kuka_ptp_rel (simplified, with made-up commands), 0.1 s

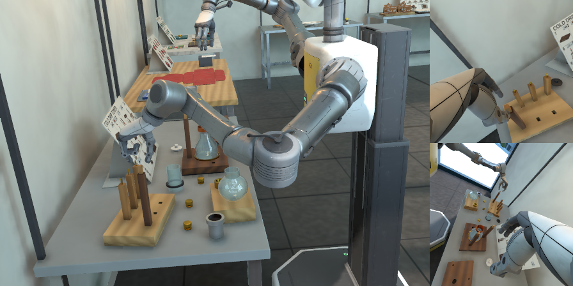R joints 27 111 -2 100 142 -83 -43, 462 -481 466, 0 0 -100, 45 89 0, 73, tips 11 6 134, 26 95 136, 7 95 136, -11 43 71. L joints 49 60 -35 114 57 -74 51, 686 261 261, 2 -17 -98, -99 12 -4, 21, tips 14 -25 134, 16 -77 136, 7 -47 80, -11 -44 71. Torso joints 655. Base. Camera 456 1425 727, 1 -94 -35, -100 2 -7

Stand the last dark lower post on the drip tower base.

R: PTP_REL {A1 -0.03, A2 0.08, A3 -0.03, A4 0.01, A5 0.07, A6 0.06, A7 -0.05}
R: GRIP(73.2)
L: PTP_REL {A1 -1.01, A2 -0.32, A3 -0.35, A4 -0.12, A5 -1.04, A6 0.86, A7 -0.06}
L: GRIP(21.1)
